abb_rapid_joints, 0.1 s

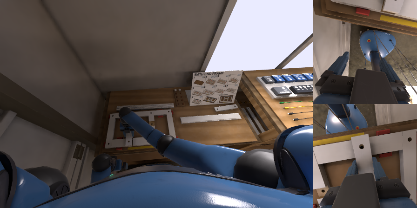R joints -46 29 59 14 -97 -136, 387 176 873, -27 7 -96, -2 100 7, 44. L joints 3 -44 141 0 -97 -3, 175 220 924, 0 0 -100, 0 -100 0, 94. Torso joints 768. Base. Head -4 56. Camera 101 -4 1682, 56 -4 -83, -7 -100 0
T_ROB_R: MoveAbsJ [-45.7,29.3,59.1,14.1,-96.6,-135.5], vmax, fine, tool0;
T_ROB_R: g_MoveTo 44.5;
T_ROB_L: MoveAbsJ [2.7,-44.1,141.1,0.1,-96.9,-2.5], vmax, fine, tool0;
T_ROB_L: g_MoveTo 94.0;
Set_torso [767.8];
Set_base [0.0,0.0,0.0];
Set_head [-4.2,56.0];

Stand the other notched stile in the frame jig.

T_ROB_R: MoveAbsJ [-44.4,28.0,59.8,17.0,-94.7,-137.3], vmax, fine, tool0;
T_ROB_R: g_MoveTo 34.5;
T_ROB_L: MoveAbsJ [2.7,-44.1,141.1,0.1,-96.9,-2.6], vmax, fine, tool0;
Set_base [-0.1,0.1,0.0];
